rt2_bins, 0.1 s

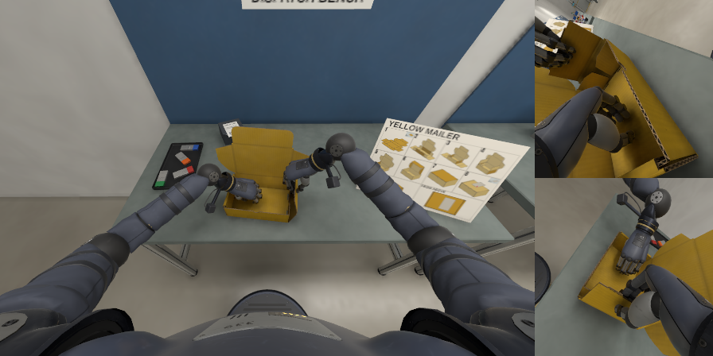R 479 -95 132, 0 -4 -100, 16 99 -4, 0, tips 15 35 123, 21 48 124, 4 50 123, -13 50 122, -28 52 110. L 507 72 19, 26 -5 -96, 13 99 -1, 22, tips 15 -28 124, 21 -65 126, 4 -65 125, -13 -66 122, -27 -68 109. Base. Head 0 52. Camera 122 0 646, 62 0 -78, 0 -100 0

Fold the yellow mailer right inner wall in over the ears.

0 127 119 128 138 126 129 255 128 127 129 128 129 129 128 128 128 128 129 128 128 128 128 128 128 128 128 128 128 179 128 128 128 128 128 128 128 128 128 128 128 128 128 128 128 128 128 128 128 128
